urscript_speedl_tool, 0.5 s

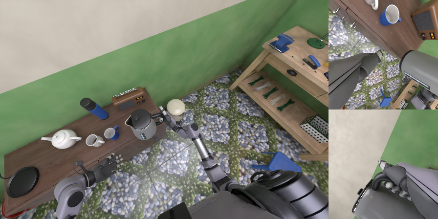R -63 597 211, -94 -28 -21, -19 -9 98, 0, tips 65 95 80, 21 36 71, 5 37 69, -11 35 61, -26 33 55. L -228 647 -6, 91 15 38, 22 -96 -16, 28, tips 56 -104 74, 30 -141 100, 5 -153 102, -20 -144 98, -45 -123 84. Base. Head -23 66. Camera 1702, 0 91 41, 100 0 0

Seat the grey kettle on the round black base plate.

speedl(in_tool([0.000, 0.001, -0.001, 0.00, 0.03, -0.01]), a=5) # right
rq_move(255) # right
set_thumb([0.000, 0.000, 0.000]) # right
set_index([0.000, 0.000, 0.000]) # right
set_middle([0.000, 0.000, 0.000]) # right
set_ring([0.000, 0.000, 0.000]) # right
set_little([0.000, 0.000, 0.000]) # right
speedl(in_tool([0.000, 0.000, 0.000, 0.00, 0.00, 0.00]), a=5) # left
rq_move(180) # left
set_thumb([0.000, 0.000, 0.000]) # left
set_index([0.000, 0.000, 0.000]) # left
set_middle([0.000, 0.000, 0.000]) # left
set_ring([0.000, 0.000, 0.000]) # left
set_little([0.000, 0.000, 0.000]) # left
set_base([0.000, 0.002, 0.000])
set_head([0.00, 0.00])
